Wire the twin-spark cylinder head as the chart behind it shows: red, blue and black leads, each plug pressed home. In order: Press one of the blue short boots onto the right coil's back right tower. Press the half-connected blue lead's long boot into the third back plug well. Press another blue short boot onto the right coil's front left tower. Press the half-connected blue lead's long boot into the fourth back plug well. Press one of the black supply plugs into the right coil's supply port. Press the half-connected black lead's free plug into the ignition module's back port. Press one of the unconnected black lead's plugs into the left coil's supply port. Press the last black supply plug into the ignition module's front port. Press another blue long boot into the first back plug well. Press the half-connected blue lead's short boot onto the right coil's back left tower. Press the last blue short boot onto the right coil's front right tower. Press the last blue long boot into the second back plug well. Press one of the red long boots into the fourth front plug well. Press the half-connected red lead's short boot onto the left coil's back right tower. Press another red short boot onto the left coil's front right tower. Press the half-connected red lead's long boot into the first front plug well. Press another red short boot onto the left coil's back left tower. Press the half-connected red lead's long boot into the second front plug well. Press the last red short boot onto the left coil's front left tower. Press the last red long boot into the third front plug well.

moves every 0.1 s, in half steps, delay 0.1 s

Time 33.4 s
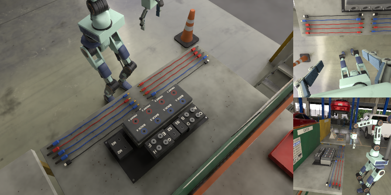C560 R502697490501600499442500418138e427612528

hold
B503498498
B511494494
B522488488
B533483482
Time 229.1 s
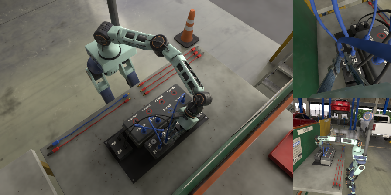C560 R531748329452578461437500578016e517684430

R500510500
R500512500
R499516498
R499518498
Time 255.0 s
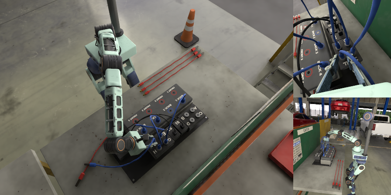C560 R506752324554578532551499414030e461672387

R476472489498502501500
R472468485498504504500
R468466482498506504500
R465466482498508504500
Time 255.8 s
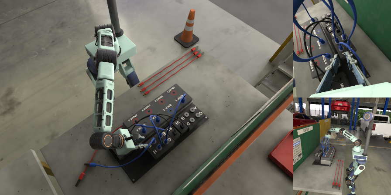C560 R493739318552582523543498410028e456664389

R453474489495520515500
R455478493493520516500
R453482492494522518500e514462527
R453484492496522519500
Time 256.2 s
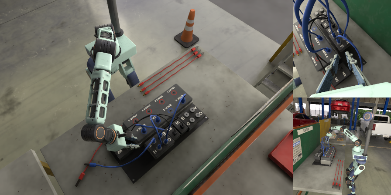C560 R483733316546588512530498404028e456654394

R460488492497520518500
R466490495498516515500
R475494497497512511500
R483494499498508508500
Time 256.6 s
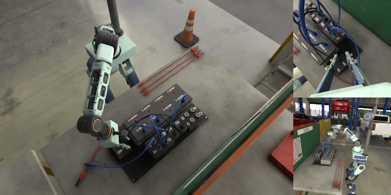C560 R474730315537593505516499401028e458649399

R491498501
R497500499499502503500
hold
R500500500500500500500
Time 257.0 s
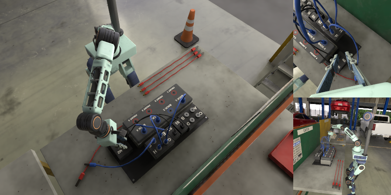C560 R471729315532595502511498401028e459647400

R499500498500500500503
R490502495499502506500
R477504493497506514500
R464510487496510519500
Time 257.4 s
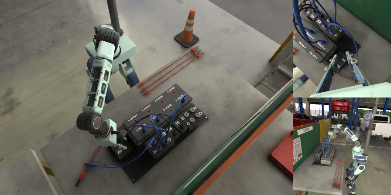C560 R470729315530595501510498401031e459647400

R453514482493512526500
R452522480493514530500
R453524482493514530500
R453528482495512529500
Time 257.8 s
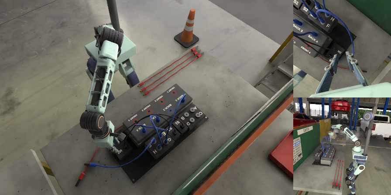C560 R462731312515599496503495400031e463648401

R452530483496512531500
R456536483496512531500
R460540480496512531500
R457544480497512533500e536556482
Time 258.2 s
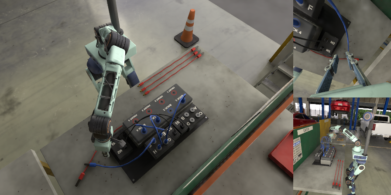C560 R451737308492599492495492400031e469654399

R457548480498512532500e532564480
R458552482497510530500e522568479
R457556484497510530500e515572479
R460558485499508529500e510574478
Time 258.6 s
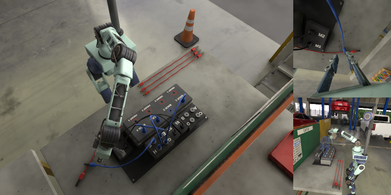C560 R442746304469595493488489401031e475667394

R463558486501508525500e502574477
R468556490500506519500e498568478
R474550493500504514500
R484536493499502510500
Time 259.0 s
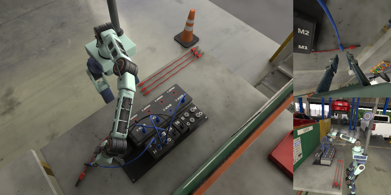C560 R432760301449586496484486402031e475683389

R489522497500500507500
R493512500
hold
hold
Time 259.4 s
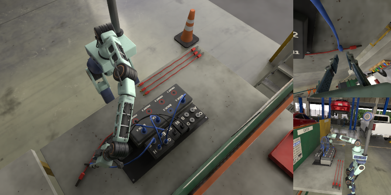C560 R429765301444583497484485402031e474690388

hold
R498506501
R496512500
R493520500
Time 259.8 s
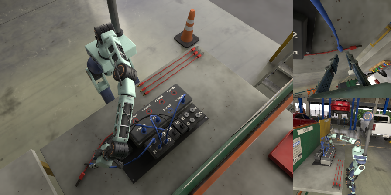C560 R429766301444583497484485402031e474690388

R490524499
R490526499
R492526498500498500500
R493528497
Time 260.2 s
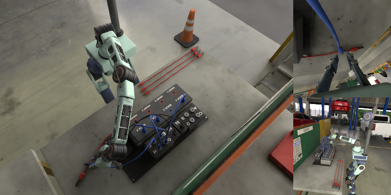C560 R427771301444583497484485402031e473692387

R493528500
R494524499
R496518498
R497514499
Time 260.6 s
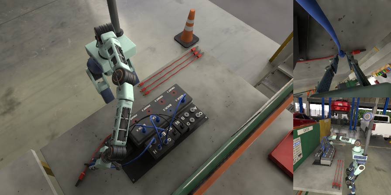C560 R426776300444583496485486402031e472696386

R497512499
hold
hold
hold
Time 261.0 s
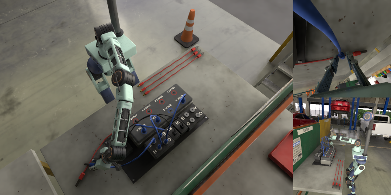C560 R425779300444583496485486402031e471697386

R500500500500500500479
hold
hold
hold
hold
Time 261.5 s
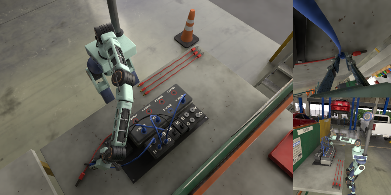C560 R425779300444583496485486402021e471697386

hold
hold
hold
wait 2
R501488502499500498500
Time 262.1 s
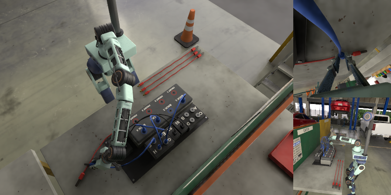C560 R425779300444583496485486402020e471697386

R503474505500502496500
R503460508501502494500
R500452512500504493500
R502440518500506488500
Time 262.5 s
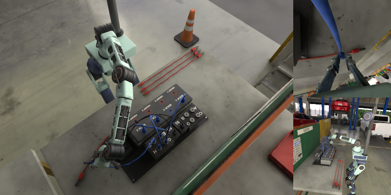C560 R426774301446584497484486402020e472692387

R503430524500506486500
R502426529502506485500e503428520
R502428534501508483500e502430522
R505430542501510483500
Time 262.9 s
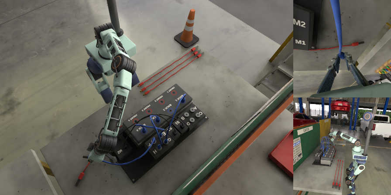C560 R426758307456590498478487403020e474677390

R506434548500510481500
R506436551500510481500
R505440553500512481500
R507446557500512481500
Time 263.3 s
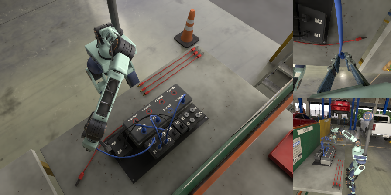C560 R427744318470595500469490405020e473659398

R510452562497512480500
R514454564497514480500
R520456566497514480500
R522460566498516482500e494442558
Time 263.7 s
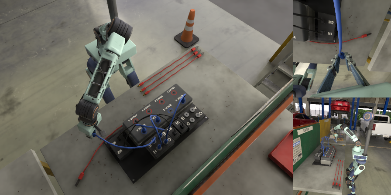C560 R431734331484599499459492409020e471643409

R525464570498516482500e494446563
R527466570497516483500e489446568
R529470569497518483500
R532474567495518484500
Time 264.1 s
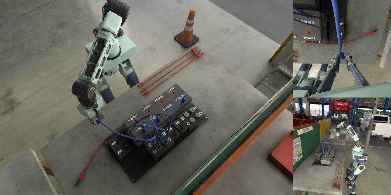C560 R437727347497600496447495415020e469629424

R537478567495518484500
R543482565494520487500
R548484562494520487500
R551486560493520488500e449466584
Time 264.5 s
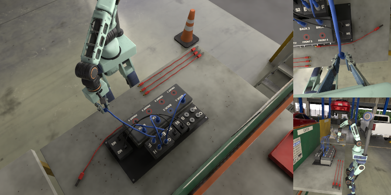C560 R446723361507599490435497424020e463618442

R550488558493520488500e422468582
R554492556493520488500e374472567
R556496552493520488500e341486547
R562498546491520489500
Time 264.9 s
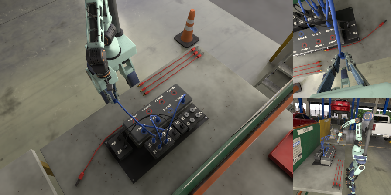C560 R458721374513598482424499435020e444611460

R565498544489522490500
R570500541489522490500
R573502537489520490500
R575504533489518490500
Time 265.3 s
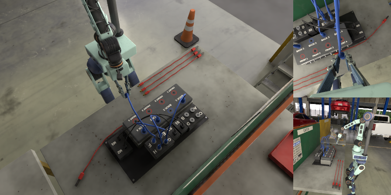C560 R474721383516595472414499448020e423612466

R577504530490518492500
R578506522489516493500
R576508516490514495500
R577510511490514495500
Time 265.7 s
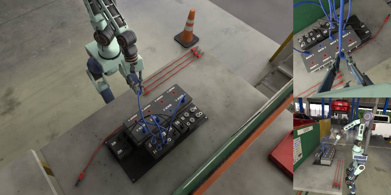C560 R491722388516591461409499460020e428611468

R578510503490512495500
R580514500490510495500
R580516495490508495500
R578520489490506495500
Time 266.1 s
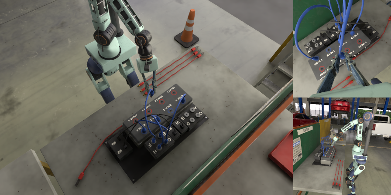C560 R506725389515588454405499467020e441611465

R573522485490504495500
R570524480488504496500
R568526474488504496500
R559530473491502496500
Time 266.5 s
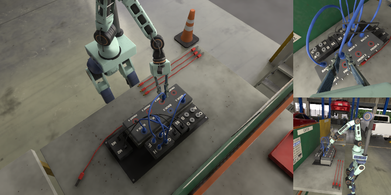C560 R525731384515583446404499472020e457613461

R545532477491500496500
R531532481493500497500
R519532486496500498500e552520508
R510528489497500499500e540516511
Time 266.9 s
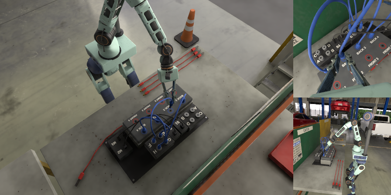C560 R534738379516579441404499473020e472618459

R505520497497500499500e525512506
hold
R500504500
hold
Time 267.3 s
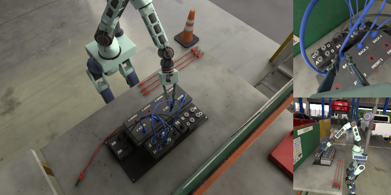C560 R535742378516579440404499474020e478621460

R500500500
hold
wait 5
R500502500498500501500
R497506499
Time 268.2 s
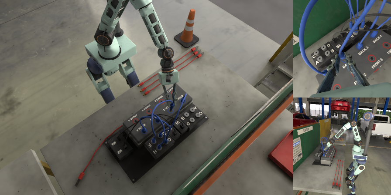C560 R535742378516579440404499473020e478621460

R497508499497500499500
R499506498
R500504500
R499506498
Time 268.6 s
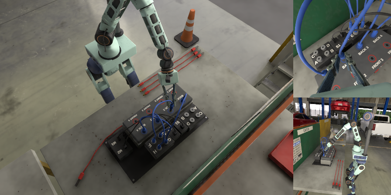C560 R534743378516578439404499473020e480622461

R502508499
R502510499
R500510500
R500512500
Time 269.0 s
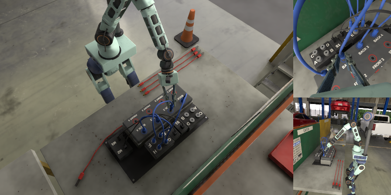C560 R534745378516578439404499473020e482622461

R501514497
R501512497
R501510497
R501510497
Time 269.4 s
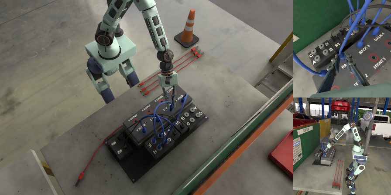C560 R534748378516578440404499473020e484624462

R501510497
R499512498
R501514497
R501512497
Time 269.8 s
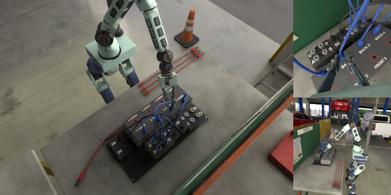C560 R534749378516578439404499473020e486625463

R501512497
R501514497
R501518497
R502522496
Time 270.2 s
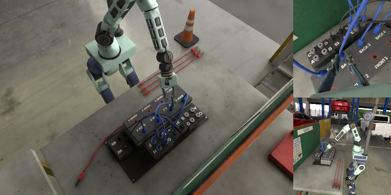C560 R534750378516578439404499473020e488626464

R502524496
R502520496
R501520497
R501520497
